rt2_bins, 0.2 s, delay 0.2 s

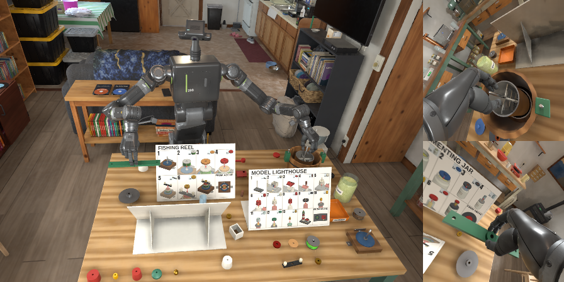R 499 -395 290, 5 -2 -100, 98 -20 5, 20, tips 16 27 124, 24 61 126, 7 64 125, -10 43 56, -22 42 51. L 473 547 203, -1 0 -100, -90 -44 1, 23, tips 15 -27 125, 23 -65 125, 7 -65 126, -10 -40 64, -21 -39 58. Base. Camera 1568 -361 1161, -78 24 -58, 25 97 6

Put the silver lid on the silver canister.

0 128 128 128 128 128 128 240 128 128 128 128 128 128 128 128 128 128 128 128 128 128 128 128 128 145 128 128 128 183 128 128 128 128 128 128 128 128 128 128 128 128 128 128 128 128 128 128
